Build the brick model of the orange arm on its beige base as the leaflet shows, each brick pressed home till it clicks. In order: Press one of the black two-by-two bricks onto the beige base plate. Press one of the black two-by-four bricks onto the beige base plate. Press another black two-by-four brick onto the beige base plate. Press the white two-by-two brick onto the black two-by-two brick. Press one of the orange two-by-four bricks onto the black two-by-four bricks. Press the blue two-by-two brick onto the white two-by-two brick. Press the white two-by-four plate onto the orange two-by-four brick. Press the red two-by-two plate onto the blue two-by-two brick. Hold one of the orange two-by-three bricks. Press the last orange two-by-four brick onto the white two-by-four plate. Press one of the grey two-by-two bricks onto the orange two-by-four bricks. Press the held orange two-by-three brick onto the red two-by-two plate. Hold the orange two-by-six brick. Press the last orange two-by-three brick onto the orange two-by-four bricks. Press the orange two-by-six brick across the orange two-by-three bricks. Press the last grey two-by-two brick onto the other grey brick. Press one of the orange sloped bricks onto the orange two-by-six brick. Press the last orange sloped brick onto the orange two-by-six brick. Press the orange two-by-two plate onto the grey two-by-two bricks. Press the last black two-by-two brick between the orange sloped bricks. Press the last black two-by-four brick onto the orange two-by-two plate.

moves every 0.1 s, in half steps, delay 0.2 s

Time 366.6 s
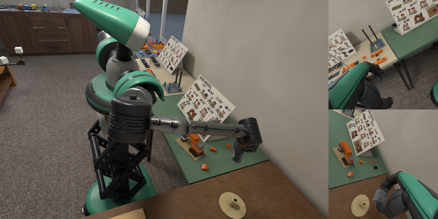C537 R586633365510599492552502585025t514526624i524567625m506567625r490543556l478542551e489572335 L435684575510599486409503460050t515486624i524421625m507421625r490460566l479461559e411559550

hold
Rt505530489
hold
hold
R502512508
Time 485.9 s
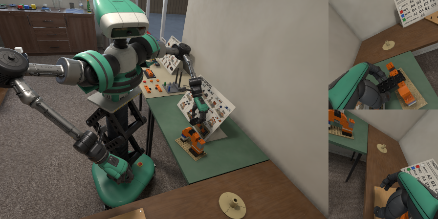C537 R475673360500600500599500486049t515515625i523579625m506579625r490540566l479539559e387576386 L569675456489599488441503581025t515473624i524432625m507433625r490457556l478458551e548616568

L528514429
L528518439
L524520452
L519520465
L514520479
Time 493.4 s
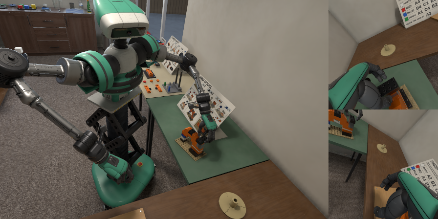C537 R475673360500600500599500486049t515515625i523579625m506579625r490540566l479539559e387576386 L577683437489599488442503581043t515482624i524425625m507424625r490460566l479460559e554622545

L502476502
L500476500
L498474498
L498480498
L500490500
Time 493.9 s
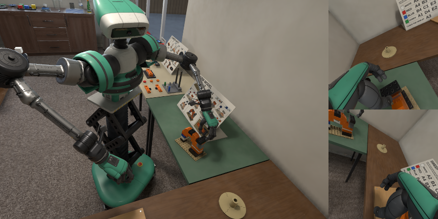C537 R475673360500600500599500486049t515515625i523579625m506579625r490540566l479539559e387576386 L577677437489599488442503581043t515482624i524425625m507424625r490460566l479461560e555620546

hold
hold
L500488498t500503500i500497500m500497500
L497476495t500508500i500491500m500491500
L488464492500498498500t500513500i500486500m499487500e503482495
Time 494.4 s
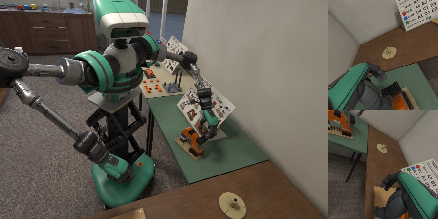C537 R475673360500600500599500486049t515515625i523579625m506579625r490540566l479539559e387576386 L577675437489599488441503581044t515483624i524424625m507424625r490460566l479461560e555619546

L479456488502496498500t500516500i500484500m499484500
L470444482503496497500t500517500i500483500m500483500
L462436475505494497500t500516499i500485500m500483500
L455430473505492497500t500511498i500491499
L449434472507492496500i500496499
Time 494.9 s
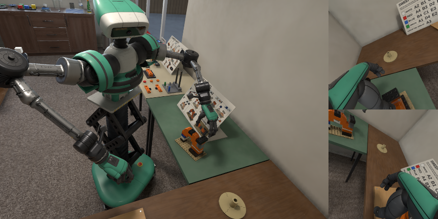C537 R475673360500600500599500486049t515515625i523579625m506579625r490540566l479539559e387576385 L571662433492599490439503579093t515506624i524399625m506399626r490460566l479461560e556614543

L452446478507494496500e506468460
L461456482506494499500i500499500
L470468486506496499500
L481474488504496499500
L491486494502498500500
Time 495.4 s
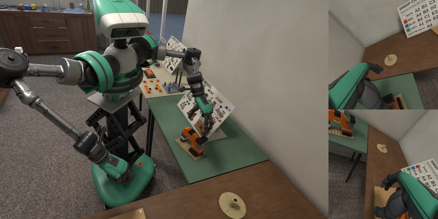C537 R475673360500600500599500486049t515515625i523579625m506579625r490540566l479539559e387576386 L559648427495600495434500575096t515512623i524394624m506394626r490460566l479461560e557607533

hold
hold
hold
hold
hold
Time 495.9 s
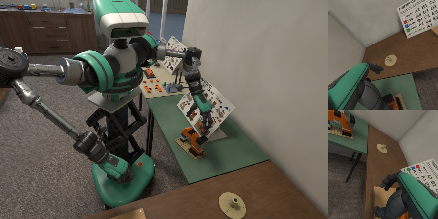C537 R475673360500600500599500486049t515515625i523579625m506579625r490540566l479539559e387576386 L558647426495600496433500574096t515512623i524394624m506394626r490460566l479461560e557606532

hold
hold
hold
hold
hold
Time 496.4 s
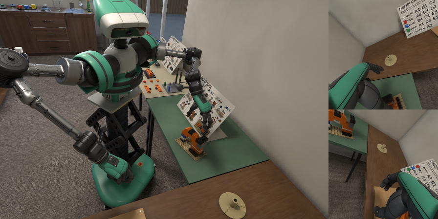C537 R475673360500600500599500486049t515515625i523579625m506579625r490540566l479539559e387576386 L558647426495600496433500574096t515512623i524394624m506394626r490460566l479461560e557606532

hold
hold
hold
hold
hold
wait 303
done
